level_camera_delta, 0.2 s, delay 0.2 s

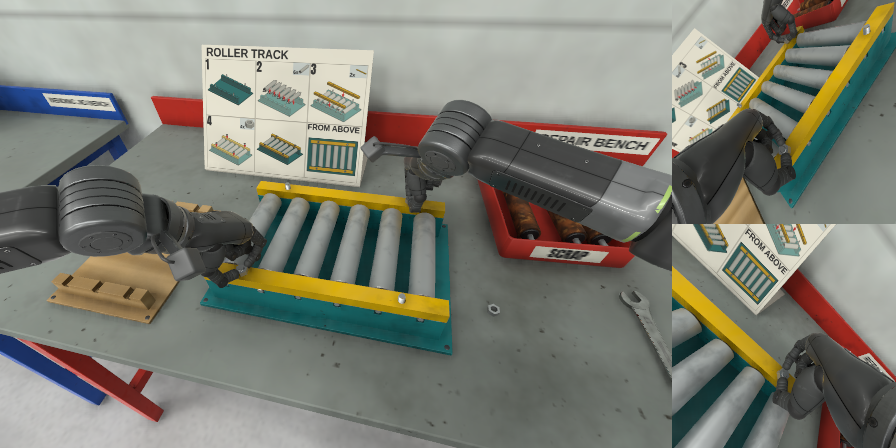R 134 398 462, 0 100 0, 5 0 100, 5, tips 17 32 106, 18 60 108, 7 44 64, -10 41 57, -21 40 52. L -161 399 303, 0 100 -1, -62 -1 -78, 5, tips 18 -32 107, 18 -60 108, 6 -45 63, -10 -41 57, -21 -41 52. Base. Camera 469, -2 70 71, 100 3 0

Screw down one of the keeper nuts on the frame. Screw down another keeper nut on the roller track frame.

R498500499500559500495t501504497i501493496m500501499r499500500l500501499 L502500502500559500495t500495498i501507497m500500499r500498499l500499499 B500500500
